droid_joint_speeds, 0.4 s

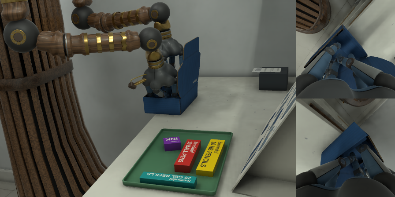R joints -37 -7 9 95 19 -77 -63, 443 32 829, 2 35 -94, 3 93 35, 0, tips 0 28 160, 34 6 189, -1 37 191, -33 4 190. L joints -13 -16 0 112 -3 -90 -78, 437 169 882, 11 3 -99, 2 100 3, 0, tips 0 -26 162, 31 -4 189, -1 -34 190, -32 -4 190. Torso joints 623. Base. Camera 837 -1153 1254, -35 89 -30, 94 34 -9

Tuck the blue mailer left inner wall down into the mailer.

[-0.04, 0.04, -0.04, 0.05, -0.24, -0.17, 0.13, 1.00, 0.000, 0.000, 0.000, 0.000, -0.002, -0.001, 0.000, 0.000, 0.000, 0.005, 0.000, -0.007, -0.02, 0.19, 0.00, -0.37, -0.18, -0.12, 0.01, 1.00, 0.000, 0.000, 0.000, 0.000, 0.000, 0.000, 0.000, -0.002, 0.002, 0.000, 0.000, 0.000, 0.000, 0.000, 0.000, 0.000]
